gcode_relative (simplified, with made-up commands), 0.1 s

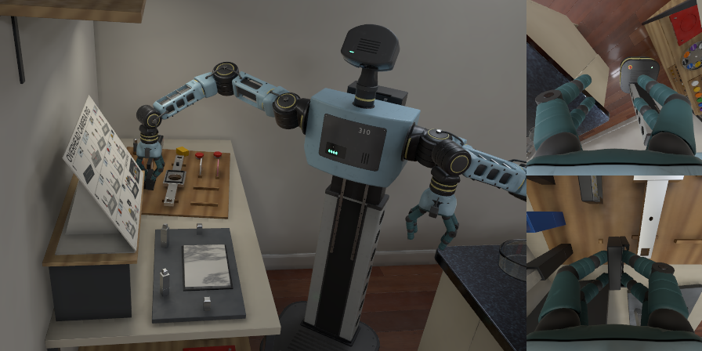R 262 -657 127, 0 -1 -100, -50 87 -1, 11, tips 19 -13 130, 19 14 130, -19 14 130, -19 -13 130. L 361 299 300, 0 0 -100, 0 -100 0, 60, tips 19 38 131, 19 -38 131, -19 -37 131, -19 38 131. Base. Camera 1510 353 978, -81 -37 -46, -46 89 9

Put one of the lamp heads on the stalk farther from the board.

T1 G91 G1 X0.3 Y17.1 Z7.9 A0.0 B-0.2 C0.5 S0.0
T2 G91 G1 X-0.3 Y0.2 Z0.0 A0.0 B0.0 C0.0 S60.3
